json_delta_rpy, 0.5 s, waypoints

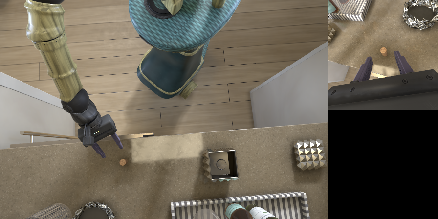R 575 204 1068, 27 66 -70, 93 -37 1, 55. Camera 452 336 1916, -11 -10 -99, -65 76 0

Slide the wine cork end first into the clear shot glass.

{"arm": {"position": {"x": 16.8, "y": 49.6, "z": -68.6}, "rotation": {"roll": -0.1, "pitch": 0.7, "yaw": -0.9}}}
